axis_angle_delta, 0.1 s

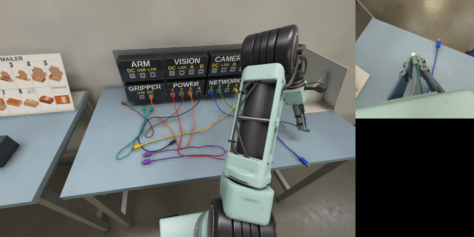R 351 -472 90, -44 -37 -82, -65 76 1, 15. Base. Head -8 45. Camera 1 124 558, 70 -10 -71, -14 -99 0

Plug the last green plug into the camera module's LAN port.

position: 2.6 2.4 3.8; rotation: 0.00 0.00 1.00 13.0; gripper: 0.0
base: 0.0 0.0 0.0
head: -0.1 0.1
